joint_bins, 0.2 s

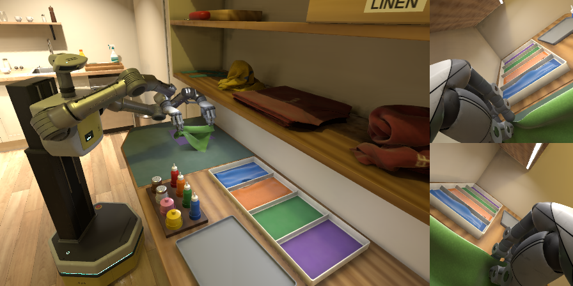R joints 123 1 -104 67 -94 109 -49, 572 110 148, 26 -34 -90, 54 -73 43, 0, tips 17 43 133, 26 57 135, 6 56 134, -12 46 60. L joints 47 44 -14 98 80 -67 -16, 741 204 149, 25 -35 -91, -53 74 -42, 0, tips 18 -44 133, 26 -59 135, 6 -57 134, -11 -46 60. Torso joints 581. Base. Camera 796 -1111 699, -2 89 -46, 100 3 2

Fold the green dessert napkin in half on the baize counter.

128 129 129 129 129 128 128 0 128 128 128 128 128 128 128 128 128 128 128 128 128 128 127 128 128 127 129 0 128 128 128 128 128 128 128 128 128 128 128 128 128 128 128 128
